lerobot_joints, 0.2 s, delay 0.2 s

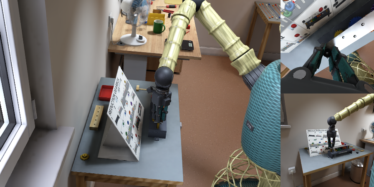R joints 140 38 39 124 -63 -59 129, 594 -171 126, 0 0 -100, -93 -37 0, 22. Torso joints 453. Camera 1021 1069 1123, -21 -81 -55, -98 21 7
{"j1.pos": 140.2, "j2.pos": 38.1, "j3.pos": 38.7, "j4.pos": 124.4, "j5.pos": -63.4, "j6.pos": -59.4, "j7.pos": 129.4, "grip.pos": 20, "t1.pos": 452.9}

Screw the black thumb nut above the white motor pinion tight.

{"j1.pos": 140.4, "j2.pos": 38.0, "j3.pos": 38.4, "j4.pos": 124.4, "j5.pos": -63.3, "j6.pos": -59.0, "j7.pos": 130.8, "grip.pos": 30, "t1.pos": 453.0}
